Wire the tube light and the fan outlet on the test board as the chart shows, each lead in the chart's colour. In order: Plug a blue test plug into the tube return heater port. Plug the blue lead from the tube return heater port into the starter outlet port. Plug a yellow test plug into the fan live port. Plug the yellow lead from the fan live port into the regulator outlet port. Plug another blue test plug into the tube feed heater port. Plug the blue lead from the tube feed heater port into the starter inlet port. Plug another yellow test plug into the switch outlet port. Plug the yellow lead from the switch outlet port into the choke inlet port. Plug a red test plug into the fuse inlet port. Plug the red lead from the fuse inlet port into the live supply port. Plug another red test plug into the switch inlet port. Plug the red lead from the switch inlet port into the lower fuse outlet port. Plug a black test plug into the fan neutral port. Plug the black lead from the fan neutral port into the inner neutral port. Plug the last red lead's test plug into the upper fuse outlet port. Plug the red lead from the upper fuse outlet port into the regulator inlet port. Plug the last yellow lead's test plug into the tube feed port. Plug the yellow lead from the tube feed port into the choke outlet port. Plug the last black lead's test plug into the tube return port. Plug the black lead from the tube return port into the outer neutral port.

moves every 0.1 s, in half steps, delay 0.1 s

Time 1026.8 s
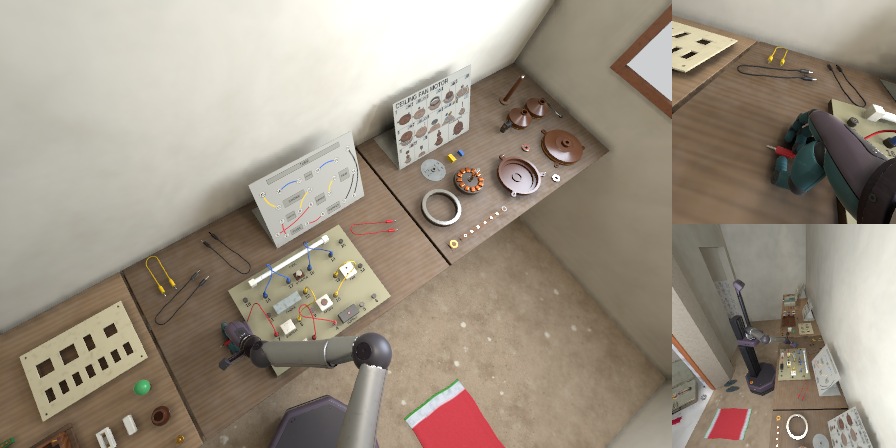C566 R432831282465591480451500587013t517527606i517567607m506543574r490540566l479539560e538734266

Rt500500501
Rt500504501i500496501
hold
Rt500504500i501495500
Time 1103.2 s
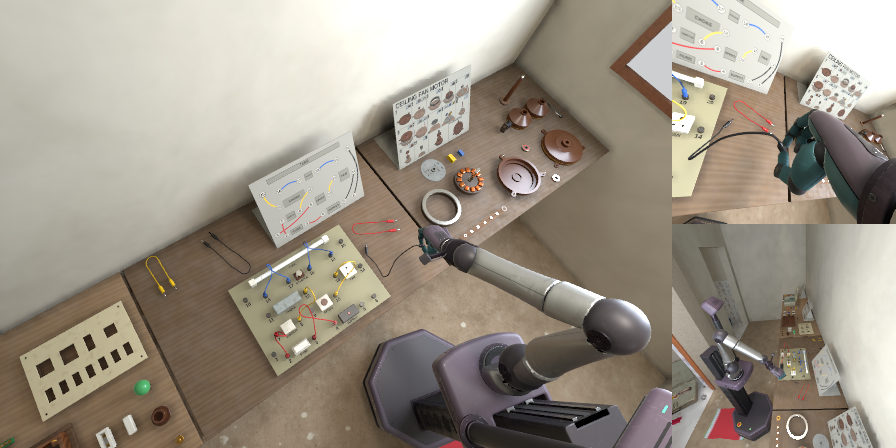C566 R589770352495600499478500597001t517535606i518557609m506544567r490542559l478541553e637657274

hold
hold
hold
hold
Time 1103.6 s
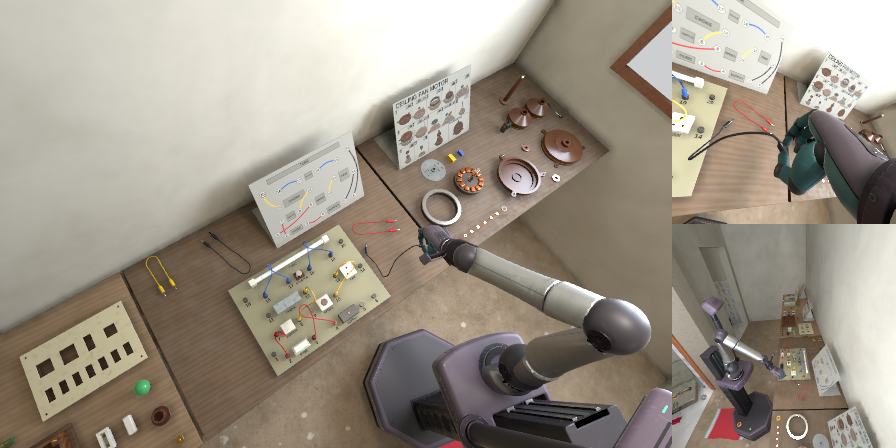C566 R589770352495600499478500597001t517535606i518557609m506544567r490542559l478541553e637657274

hold
hold
hold
hold
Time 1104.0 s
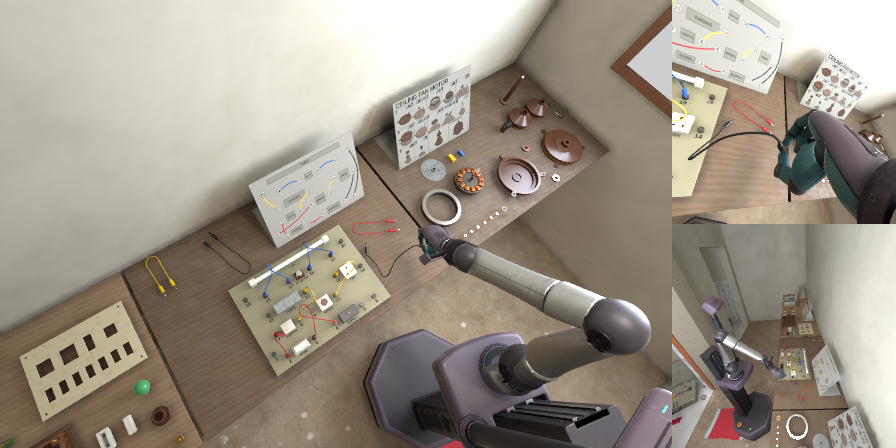C566 R589770352495600499478500597001t517535606i518557609m506544567r490542559l478541553e637657274

hold
hold
hold
hold
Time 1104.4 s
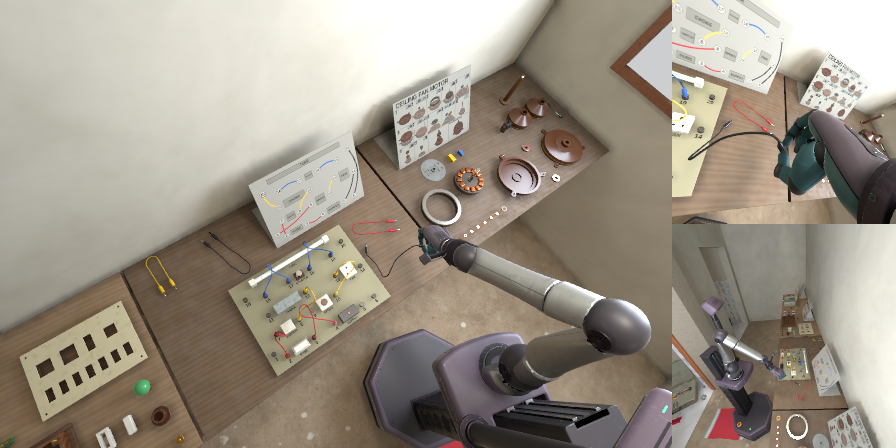C566 R589770352495600499478500597001t517535606i518557609m506544567r490542559l478541553e637657274

R515500509
R532502523501500497500t501503499i501496497
R556506545500502496500i501495497m500500499r500500499
R575508564502502495500
